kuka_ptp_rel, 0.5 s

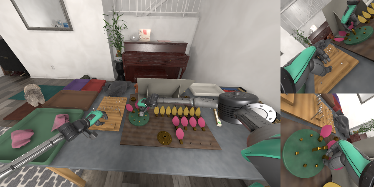R joints 73 48 -96 87 43 -38 27, 584 -210 49, 15 -24 -96, 85 52 1, 2, tips 15 35 124, 16 59 125, 7 45 63, -10 43 56, -22 42 51. L joints 44 47 -67 98 30 -21 29, 545 74 80, 34 -25 -91, -72 55 -42, 15, tips 15 -31 125, 21 -62 126, 4 -62 126, -12 -62 122, -28 -65 109. Torso joints 320. Base. Camera 109 -27 591, 76 -25 -60, -30 -95 2

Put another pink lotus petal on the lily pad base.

R: PTP_REL {A1 -0.43, A2 -1.10, A3 -1.29, A4 -1.96, A5 -0.69, A6 1.65, A7 0.89}
R: GRIP(0.0)
L: PTP_REL {A1 -0.19, A2 -0.29, A3 -0.15, A4 -0.59, A5 -0.11, A6 0.38, A7 -0.08}
L: GRIP(15.3)
SET_torso({t1 2.8})
